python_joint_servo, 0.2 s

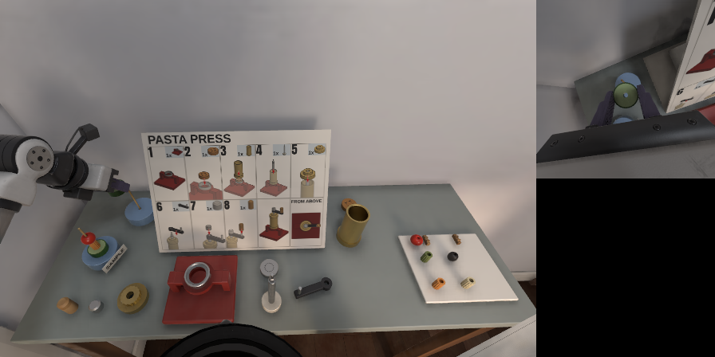R joints -80 75 72 111 97 81 2, 749 168 978, 45 -24 -86, -47 -88 0, 40. Torso joints 642. Base. Camera 245 -28 1434, 64 -24 -73, -35 -94 0
arm.servo_j([-1.403, 1.317, 1.258, 1.930, 1.693, 1.414, 0.031])
arm.gripper.move(0.040)
torso.move(0.642)
base.move(0.000, 0.000, 0.000)

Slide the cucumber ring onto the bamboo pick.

arm.servo_j([-1.385, 1.320, 1.260, 1.911, 1.698, 1.409, 0.032])
arm.gripper.move(0.037)
